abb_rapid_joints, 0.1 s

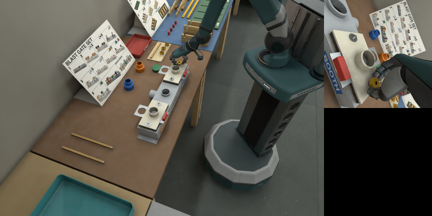R joints 48 31 134 -25 -28, 366 -341 923, -13 -27 -95, 90 -44 0, 28, tips 15 25 124, 24 68 126, 6 68 125. Torso joints 705. Base. Camera 843 594 1801, -22 -59 -78, -91 40 -4
MoveAbsJ [47.8,31.1,133.8,-25.0,-27.5], vmax, fine, tool0;
g_MoveTo 28.0;
Set_thumb [15.5,24.9,124.3];
Set_index [23.6,67.6,125.6];
Set_middle [6.3,68.1,124.9];
Set_torso [705.1];
Set_base [0.0,0.0,0.0];

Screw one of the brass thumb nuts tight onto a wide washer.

MoveAbsJ [47.8,31.3,133.7,-25.0,-27.1], vmax, fine, tool0;
g_MoveTo 22.8;
Set_thumb [15.5,24.1,124.3];
Set_index [23.6,60.9,125.6];
Set_middle [6.3,63.5,124.9];
